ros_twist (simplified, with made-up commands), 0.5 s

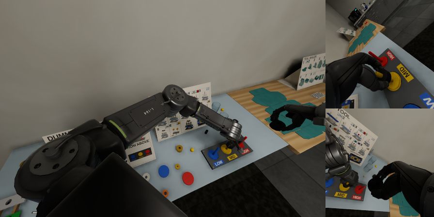R 572 -177 321, 0 0 -100, 82 57 0, 32, tips 12 16 104, 20 61 105, 5 60 105, -8 36 47, -18 35 43. L 565 -112 82, 0 0 -100, -82 58 1, 31, tips 13 -15 105, 20 -58 105, 6 -59 105, -8 -36 47, -18 -35 42. Base. Head 35 46. Camera 121 44 657, 57 40 -72, 57 -82 0

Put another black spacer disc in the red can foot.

right_twist: {linear: {x: 0.000, y: 0.000, z: 0.000}, angular: {x: 0.00, y: 0.00, z: 0.00}}
right_gripper: {position: 0.017}
right_thumb: {thumb_x: 0.000, thumb_y: 0.000, thumb_z: 0.000}
right_index: {index_x: 0.000, index_y: 0.000, index_z: 0.000}
right_middle: {middle_x: 0.000, middle_y: 0.000, middle_z: 0.000}
right_ring: {ring_x: 0.000, ring_y: 0.000, ring_z: 0.000}
right_little: {little_x: 0.000, little_y: 0.000, little_z: 0.000}
left_twist: {linear: {x: 0.000, y: 0.000, z: -0.053}, angular: {x: 0.00, y: 0.00, z: 0.00}}
left_gripper: {position: 0.016}
left_thumb: {thumb_x: 0.000, thumb_y: 0.000, thumb_z: 0.000}
left_index: {index_x: 0.000, index_y: 0.000, index_z: 0.000}
left_middle: {middle_x: 0.000, middle_y: 0.000, middle_z: 0.000}
left_ring: {ring_x: 0.000, ring_y: 0.000, ring_z: 0.000}
left_little: {little_x: 0.000, little_y: 0.000, little_z: 0.000}
cmd_vel: {linear: {x: 0.000, y: 0.000}, angular: {z: 0.000}}
head: {pan: 0.00, tilt: 0.00}
